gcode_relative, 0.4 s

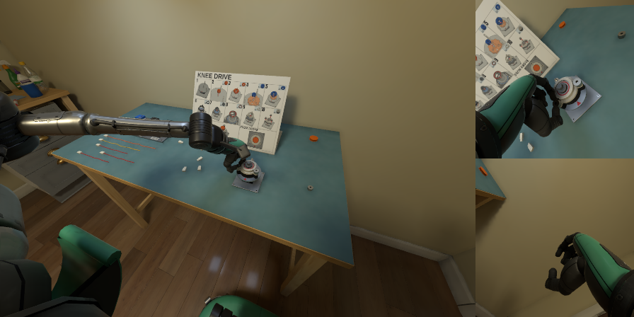R 453 -437 132, 62 -34 -71, 79 23 58, 15, tips 17 26 107, 17 68 108, 6 43 74, -10 40 66, -21 39 60. L 475 192 68, 0 2 -100, -97 24 0, 4, tips 18 -33 106, 21 -60 107, 7 -43 67, -10 -41 59, -22 -40 54. Base. Head 22 36. Camera 135 34 451, 67 30 -68, 37 -93 -5

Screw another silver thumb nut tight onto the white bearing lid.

T1 G91 G1 X0.0 Y0.0 Z0.0 A0.0 B0.0 C0.0 S14.4
T2 G91 G1 X-2.9 Y0.9 Z0.3 A-0.2 B-0.4 C47.6 S5.6
T2 M100 (ring) 0.0 0.0 1.0
M100 (base) -0.1 -0.3 0.0
